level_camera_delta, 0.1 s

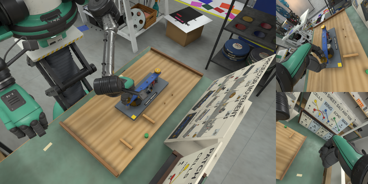R -244 461 242, 0 100 0, 71 0 -70, 0, tips 21 44 80, 17 48 124, 6 44 75, -10 40 66, -22 38 59. L -37 624 450, 0 100 0, -31 0 -95, 20, tips 15 -30 124, 24 -65 125, 6 -64 125, -10 -40 64, -21 -39 57. Base. Camera 724, 1 79 61, 100 -1 0

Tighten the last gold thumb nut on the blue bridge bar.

R500500501t500500500i500500500m500500500r500500500l500500501 L500499501500511500485t504469487i498516495m500513494r500500497l501499498 B500500500
